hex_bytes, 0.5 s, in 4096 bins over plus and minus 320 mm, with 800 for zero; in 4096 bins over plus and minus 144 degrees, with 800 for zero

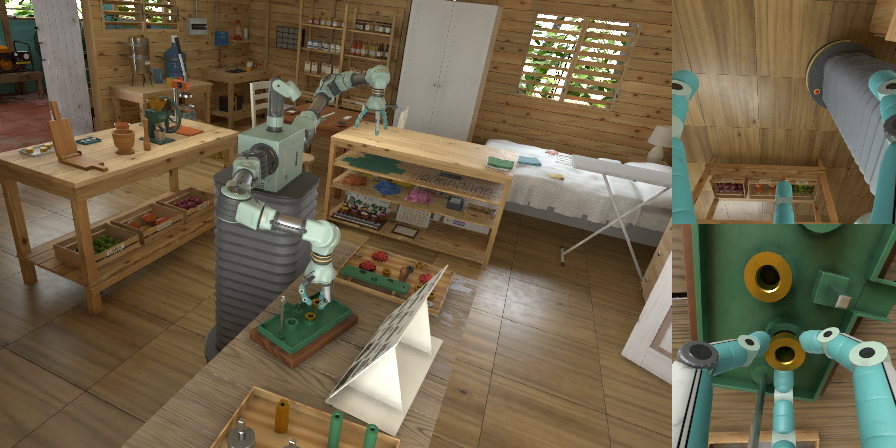R 28 834 1166, 0 100 0, -54 0 84, 27, tips 0 -21 146, 20 12 146, -18 10 146. L 227 496 2110, 0 100 0, 15 0 -99, 142, tips 0 82 147, 71 -41 147, -71 -41 147. Base. Camera 910, 5 43 90, 99 -10 0

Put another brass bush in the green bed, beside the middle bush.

805801822800800800E8F800800800800800800800800800800800800800800800000800800800800800800800800800800800800
